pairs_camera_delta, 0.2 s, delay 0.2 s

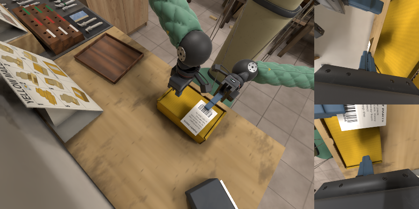R 82 -45 568, -7 47 88, -66 64 -39, 0. L 186 9 541, -73 67 -15, 10 33 94, 0. Base. Camera 612, 5 -46 -89

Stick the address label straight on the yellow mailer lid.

R: position x=+0 y=+1 z=+0 | L: position x=-18 y=-45 z=+45 rotation rx=+0.3 ry=-1.9 rz=-3.8 | base forward=+0 left=+0 turn_left=+0.0
